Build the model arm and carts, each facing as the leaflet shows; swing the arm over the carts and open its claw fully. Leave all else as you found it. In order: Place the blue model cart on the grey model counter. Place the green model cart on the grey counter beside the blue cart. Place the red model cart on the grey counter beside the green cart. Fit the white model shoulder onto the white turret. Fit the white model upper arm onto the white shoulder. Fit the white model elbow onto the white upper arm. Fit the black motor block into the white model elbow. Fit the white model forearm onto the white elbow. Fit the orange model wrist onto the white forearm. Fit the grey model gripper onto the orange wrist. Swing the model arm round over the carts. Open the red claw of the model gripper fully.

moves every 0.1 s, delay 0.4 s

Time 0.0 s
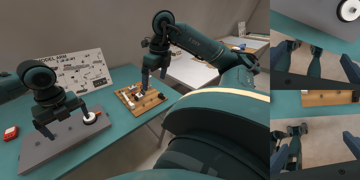C538 R522563344500600500571500570110e588541334 L442586306500600500571500571110e400537245 E455538

hold
R500497500e500497500 L500497500
R500490500e500490500 L500491500e500490500
R500482500e500482500 L500482500e500482500
R500476500e498480502 L500476500e500477500
R500473500e497480503 L500472500e500475500
R500474500e498478502 L500473500e500476500
R500477500e500477500 L500477500e500477500
R500486500e504476497 L500486500e500482500
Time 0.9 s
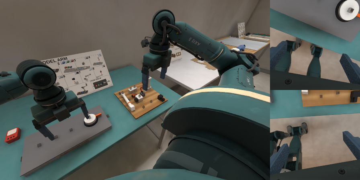C538 R522563344500600500571500570110e588542334 L442586306500600500571500571110e400538245 E455538

R500494500e504485497
hold
hold
hold
hold
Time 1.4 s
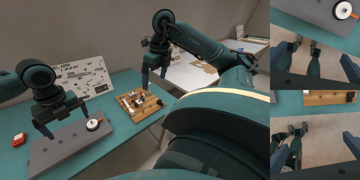C538 R522563344500600500571500570110e588542334 L442586307500600500571500571110e400537245 E455538

B500501499
B501503495
B501507488
B502512480
B504518471
B505522464
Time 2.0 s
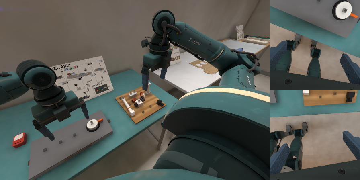C538 R522563344500600500571500570110e589540334 L442586306500600500571500571110e400537245 E455538

B506526457
B506529452
B507533447
B508535444
B509537440
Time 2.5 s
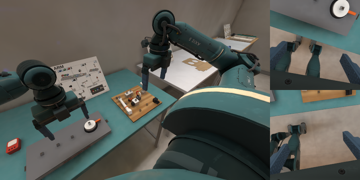C538 R522563344500600500571500570110e588540334 L442586307500600500571500571110e400537245 E455538

B510538437
B510539436
B509538436
B509537438
B509536440
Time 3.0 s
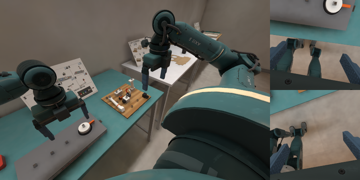C538 R522563344500600500571500570110e589540334 L442586307500600500571500571110e400537245 E455538

B508535443
B507533446
B507529452
B506526457
B505521464
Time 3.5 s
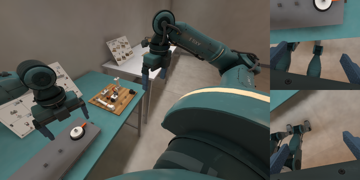C538 R522563344500600500571500570110e588540334 L442586307500600500571500571110e400537245 E455538

B504517471
B503512480
B501508487
hold
hold
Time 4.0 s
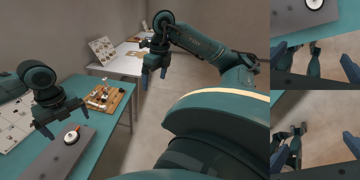C538 R522563344500600500571500570110e589540334 L442586307500600500571500571110e400536245 E455538

hold
hold
hold
hold
hold
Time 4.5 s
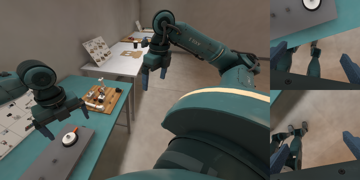C538 R522563344500600500571500570110e589541334 L442586307500600500571500571110e400537245 E455538

hold
E508501
E529503
E560506
E594509
E624511
E645513
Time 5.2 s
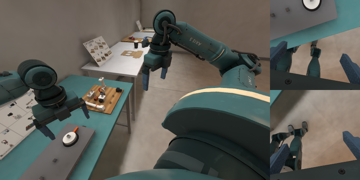C538 R523563344500600500572500570110e590540333 L443586307500600500571500570110e400536246 E456538

E656514
E656514
E645513
E625512
E594509
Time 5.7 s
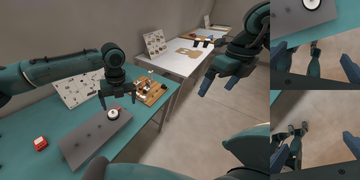C541 R580562317500600500598500521110e631539272 L493585327500600500598500522110e424535298 E488541

E558506
hold
hold
hold
hold
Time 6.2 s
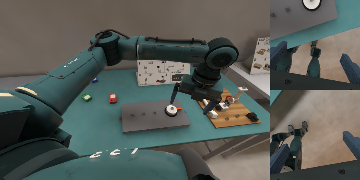C544 R617561249500600500589500455110e628538182 L555584312500600500590500456110e484534333 E527545

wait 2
L491500508502506501460
L482500518505514503460
L470504530508520505464
L462509539509523507500
L456512544508523508500
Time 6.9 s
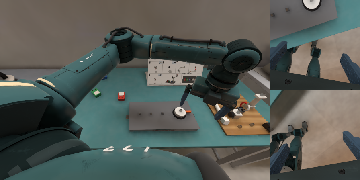C545 R617561242500600500586500449110e625538174 L561584309500600500587500450110e490534334 E531545

L453512545507523508500e457497512
L453514544507522508500
L454515543507522509500
L455516542506521510500
L455516542506520511500
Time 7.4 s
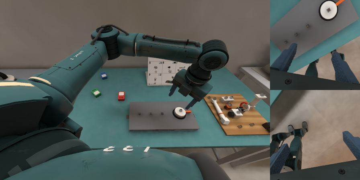C545 R617561242500600500586500449110e624538174 L545587325493599514564515425068e477534339 E531545

L455517542506520511500e462501500
L456517541505519511500e465499498
L456516541505519511500e465499496
Re500501500 L456517542505519512500
L456517541504518513500
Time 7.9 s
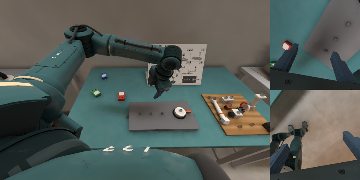C545 R617561242500600500586500449110e625538174 L520595347485595529528532409068e455534342 E531545

L456517542504517513500
L456518542504517513500
L456518543504518514500
L456518543503518515500
L456518543503517516500e484503494
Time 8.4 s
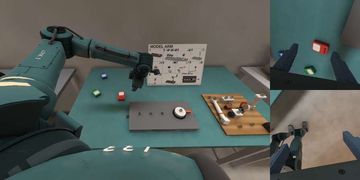C545 R617560242500600500586500449110e625538174 L497604368478588543488541410068e437535340 E531545

L455519542503516516500e489504496
L454519542503516516500
L454519541502516517500e490513495
L453519542502516519500
L455520542502517520500e498517498
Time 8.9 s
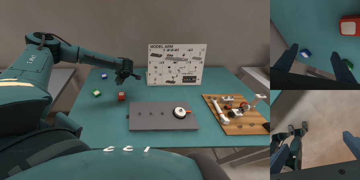C545 R617561242500600500586500449110e625538174 L474613390472579555451537421068e426538336 E531545

L459519539502516520500e503517500
L466517532502514519500e506517501
L475513524502511516500e507515501
L488507513501507510500
hold
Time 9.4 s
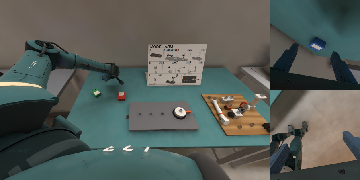C545 R617561242500600500586500449110e625538174 L450624412466567566421518441068e422544335 E531545

hold
L501501500
hold
hold
L497506508
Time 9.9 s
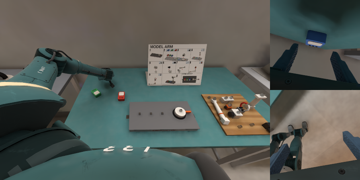C545 R617561242500600500586500449110e625538174 L438629422463557573410499455068e425550335 E531545

L493512517
L490517523
L490517523
L491514519
L494510514501501499476
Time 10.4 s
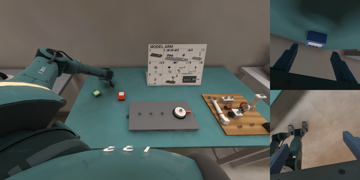C545 R617561242500600500586500449110e625538174 L438630423463557573411500455068e425550336 E531545

L497506507
L499502503500500500500
hold
hold
hold
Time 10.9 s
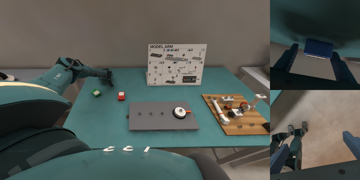C545 R617561242500600500586500449110e624538174 L433638434464557574410500456063e436560337 E531545

L500498499500500500497
L502491498
L506485495500501500500
L517483484500503500500
L529485472499505500500
